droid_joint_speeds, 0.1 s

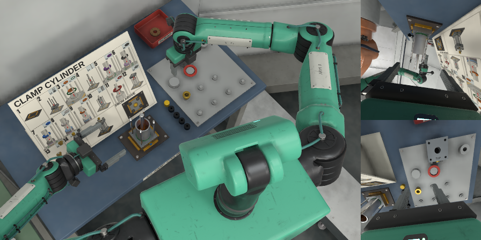R joints 71 38 -85 93 -105 84 42, 610 -194 121, 0 0 -100, 21 -98 0, 62. L joints 44 64 -84 114 -5 21 54, 464 134 138, 26 -94 -21, 96 26 0, 110. Torso joints 765. Base. Camera -90 230 1436, 36 -22 -91, -46 -89 4

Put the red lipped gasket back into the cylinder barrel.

[-0.11, 0.03, -0.02, -0.39, -0.03, -0.20, -0.39, 0.43, 0.00, 0.00, 0.00, 0.00, 0.00, 0.00, 0.00, 0.00, 0.000, 0.000, 0.000, 0.00]
